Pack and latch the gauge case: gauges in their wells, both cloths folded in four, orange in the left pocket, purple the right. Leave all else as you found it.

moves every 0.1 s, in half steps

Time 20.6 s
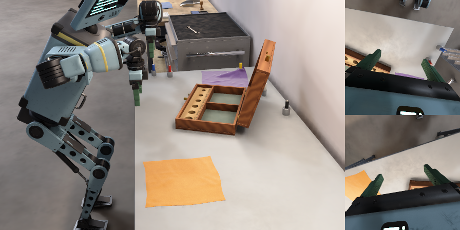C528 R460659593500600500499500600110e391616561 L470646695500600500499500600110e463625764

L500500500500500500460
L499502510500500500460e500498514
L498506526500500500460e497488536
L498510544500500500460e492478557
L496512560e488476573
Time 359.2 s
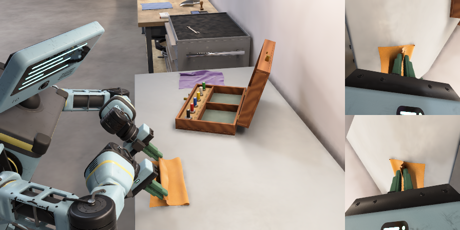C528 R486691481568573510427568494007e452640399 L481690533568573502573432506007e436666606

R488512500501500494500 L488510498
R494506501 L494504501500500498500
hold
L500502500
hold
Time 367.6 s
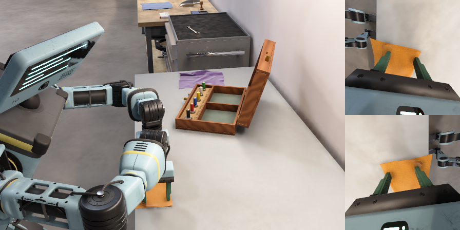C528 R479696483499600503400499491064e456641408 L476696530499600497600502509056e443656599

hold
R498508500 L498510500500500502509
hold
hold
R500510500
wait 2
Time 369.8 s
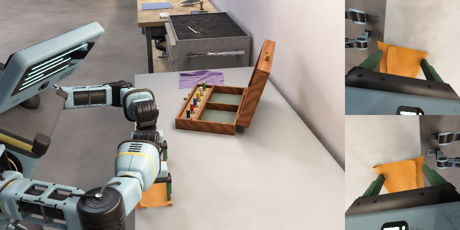C528 R475696483500600503400500491107e456641407 L471696530500600496600500509107e442657601

R492508499 L492508499
R494510499 L494510499
hold
hold
hold
R496504499 L496504501
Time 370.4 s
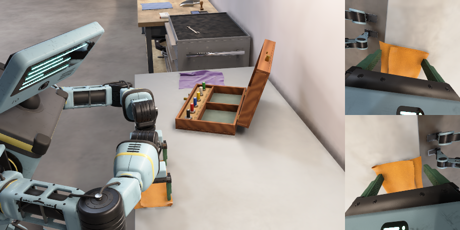C528 R474696483501600503400501491108e456641407 L471696530501600497600500509108e442657601

R496500499 L496498501
R498496500 L498494500
R498494500 L500492498
R500494500 L500494498500500500500
L500498500
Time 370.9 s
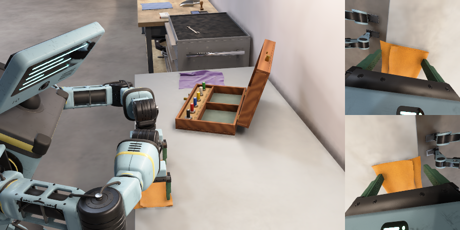C528 R474695483499600503400499491108e456640407 L470695530499600496600501509108e442656601

hold
hold
R502500500500500500460 L502500500500500500460
R506500501500500500460 L506500501500500500460
R510500501500500500460 L508500501500500500460
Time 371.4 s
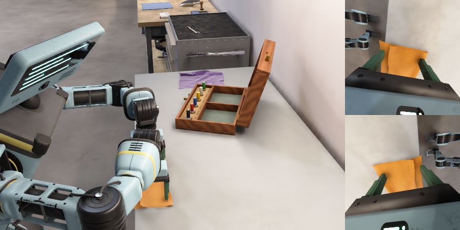C528 R475695483498600503400499491084e456640407 L471695530499600497600501509085e442656601

R512500500500500500460 L510498501500500500460
R514498500500502498469 L512498500500500500468
R516498502 L514498500
R516498502 L514500502
R516498502 L514500502
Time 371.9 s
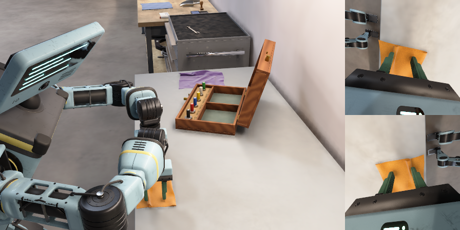C528 R479695483499600503400499492046e456640408 L475694530499600497600501509046e442656600

R514498502 L512500502
R512500502 L510498501
R508500501 L508500501
R506500501 L506500501
hold
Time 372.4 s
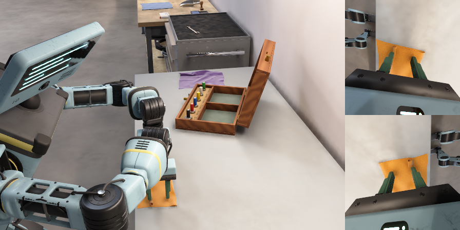C528 R481694484499600503400499491046e457640409 L477694531499600497600501509046e443655599

hold
hold
R500504500 L500504500
R500510500 L500510500
R500512500 L500514500
R500510500 L500510500
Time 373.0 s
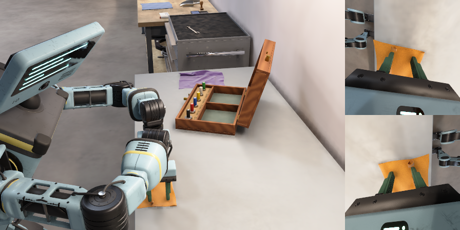C528 R481696484499600503400499491046e457641409 L477696530499600497600501509046e443656599

R500506500 L500506500
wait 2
L500504500
L498504500
R496506499 L496504499
R492504499 L492504499
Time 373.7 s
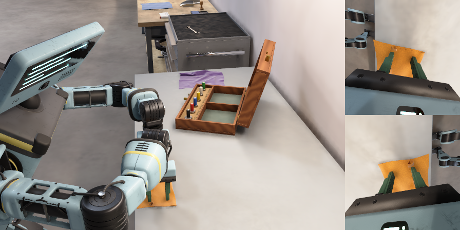C528 R481696484499600503400499492045e457641409 L476696530499600497600501509045e443656599

R488504498 L488504500
R482504497 L482504499
R478504499 L478504499
R476504499 L474504498
R472504498 L474504498
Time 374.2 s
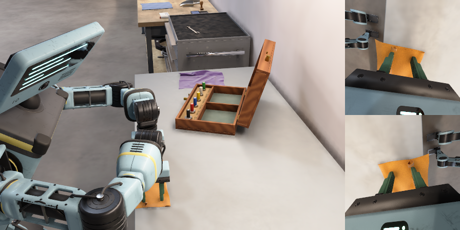C528 R476696483499600503400500492045e456642407 L471696530499600497600501509045e442657601

R470504498 L472504498
R470504496 L470504498
R472504496 L472504498
R474504498 L474504498
R476504499 L476506499
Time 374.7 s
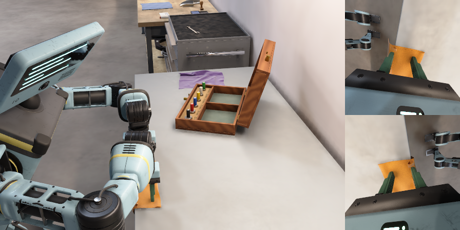C528 R468696483499600503400500492045e455642405 L464696529499600496600501509046e441658602

R480504499 L480504499
R484504500 L486504500
R490502499 L490504501
R494504499 L494504501
hold
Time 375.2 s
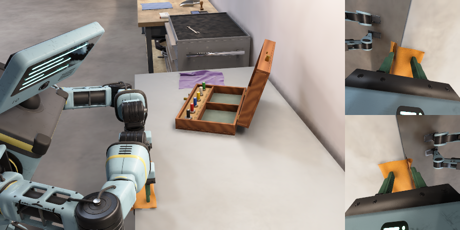C528 R466696482500600503400500491046e455642404 L461696529500600496600500509046e440658603

hold
hold
hold
L498506500
hold
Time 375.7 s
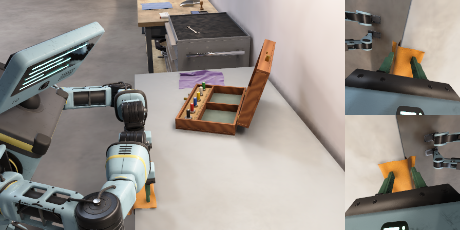C528 R466696482500600503400500492046e455642404 L461696529500600496600500509046e440659603

hold
hold
hold
hold
hold
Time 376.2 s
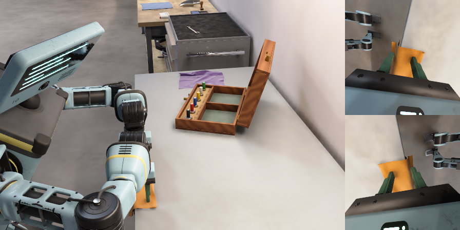C528 R466696482500600503400500492046e455642404 L461696529500600497600500509046e440659603

hold
hold
hold
hold
hold
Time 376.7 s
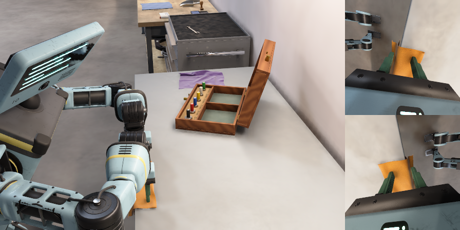C528 R466696482500600503400500492046e455642404 L461696529500600497600500509046e440659603

hold
hold
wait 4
L500504500
R502504500 L504504501
R508504501 L508506501
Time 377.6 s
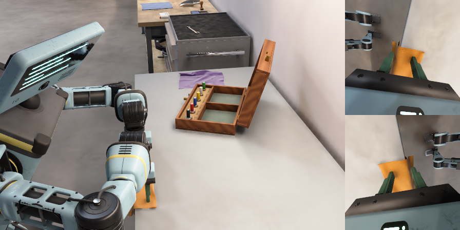C528 R466696482500600503400500491046e455642404 L461696529500600497600500509045e440658603

R514504502 L514504502
R518504501 L518504503
R522504501 L522504503
R522504501502500500508 L522504501500500500508
R518504503 L518504503
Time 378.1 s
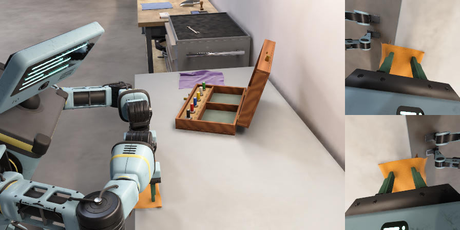C528 R470696483500600503400500492048e455642405 L466696529500600497600501509048e441658602

R514504502500500500514 L514504502500500500514
R510504501 L512504502
R510504501500500502509 L510504501500500502508
R510504499 L510504501
R510506499500498500508 L510506501500500500509
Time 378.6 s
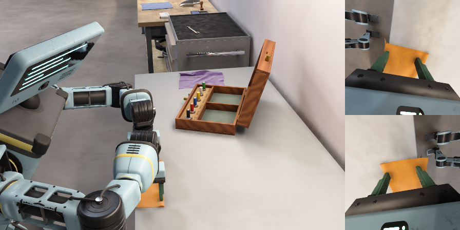C528 R473696483499600503400499492070e456643406 L468696530500600496600501509069e441658602

R510504501 L510504501
R510504501500500500508 L510504501500500502508
R512504502 L512504502
R510504501500500502509 L510506501500500500509
R510506501 L510506501
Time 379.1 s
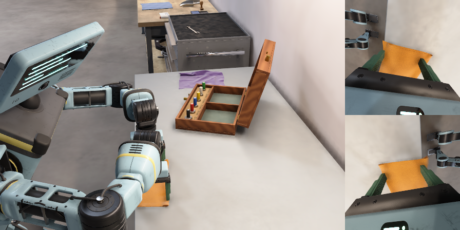C528 R476696483499600503400500491094e456643407 L471696530500600496600500509094e441658601

R510506499500500500508 L510504501500500502508
R510504499 L510504499
R510504499500500500508 L510504499500498500508
R510506501 L510506501
R510504501500500500500 L510504501500500502500
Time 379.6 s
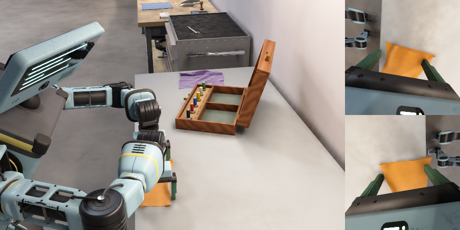C528 R478696484499600503400499491110e456643408 L473696530500600496600500509109e442658600

R516504500 L514504502
R520504501 L520506503
R524504501 L524506503
R528504502 L528506504
R530504502 L530504502
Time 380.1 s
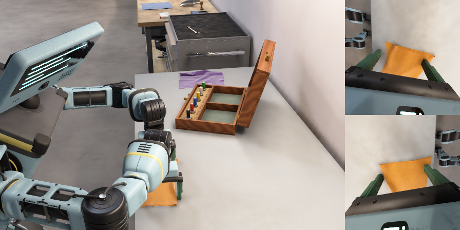C528 R482696484499600503400499492110e457643410 L478696531500600496600500509109e443657599

R530504502 L528506502
R526504502 L524506501
R522506501 L520504503
R516504500 L516504502
R514504502 L512506502
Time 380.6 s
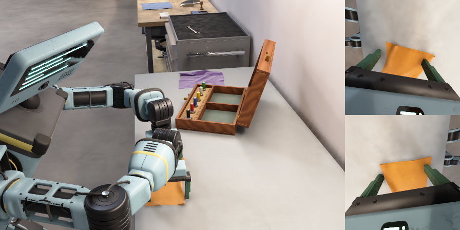C528 R489696484498600503400499491110e458644413 L484696531500600496600500509109e444656597

R508504501
hold
hold
R502496500 L502496500
R502484500500500498460 L502484500502500502460
R502470500500500498460 L500470500500500502460
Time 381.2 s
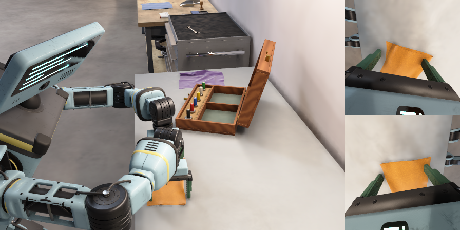C528 R490695485499600503400499491107e458643413 L486694531500600497600501509101e444656596

R500462500500500500460 L498462500500500500460e502466502
R498464500500500500460 L498464502500500500460e501460504
R500470500500500500464 L500470500500500500469e502466502
R500486500500500500500 L500486500
hold
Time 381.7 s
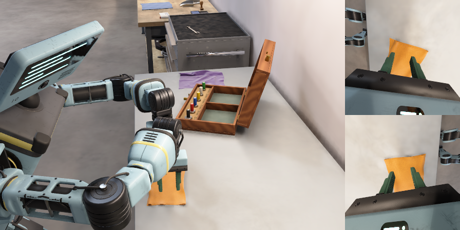C528 R490687485499600503400499492042e458639413 L485686531500600497600500509042e445648597

R500500500
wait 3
B500501499
B501504496
B502508491
B503513485
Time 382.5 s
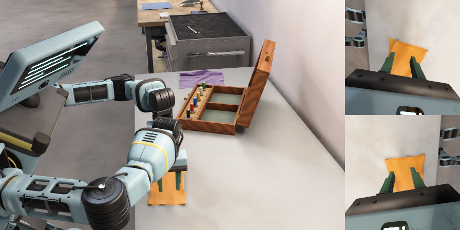C528 R490687484499600503400500493042e457639413 L486686531500600497600501508042e446648597

B504518480
B505522477
B506525473
B507528469
B508530465
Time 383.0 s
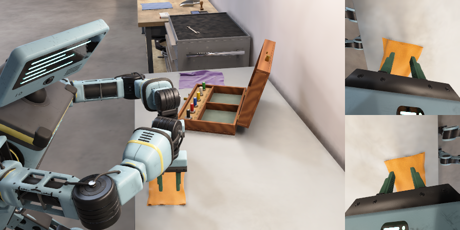C528 R490687484500600504400500502042e451639416 L490686531499600497600501498042e457648600

B509533463
B509535461
B509536460
B510537458
B510537458
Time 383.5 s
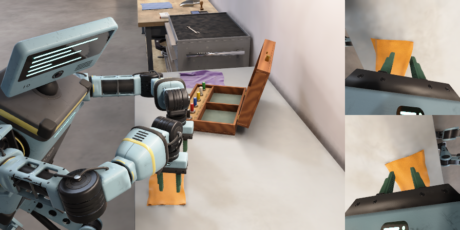C528 R490687483500600503401500517042e441639422 L498686530499600497599501483042e475648603

B510537458
B509536459
B509535461
B509533464
B508531466
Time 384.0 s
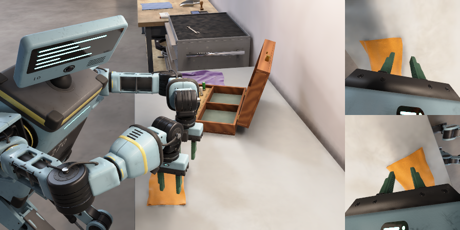C528 R491687483501600503405500532042e433639430 L505686528498600497595501469042e494648603

B507529468
B506525471
B505521476
B504517480
B503513485
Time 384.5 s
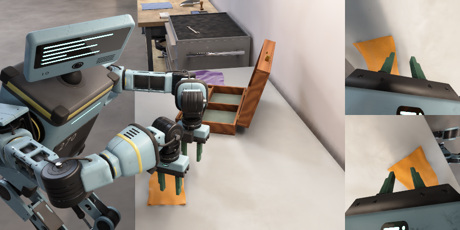C528 R491687482501600503409500541042e428639435 L510686525498600497591501459042e506648602

B502509490
B501505495
hold
hold
R498500500
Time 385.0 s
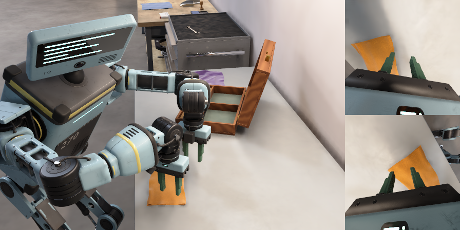C528 R491687482501600503410500543042e427639436 L511686524498600497591501458042e508648601

R493500507502506498500 L496500497498506502500
R488500514503514496500 L495500495495514503500
R481500520505518495500 L491500491495518503500
R476500525507524495500 L490500488495522505500
R474500529507526495500 L488500486493528507500
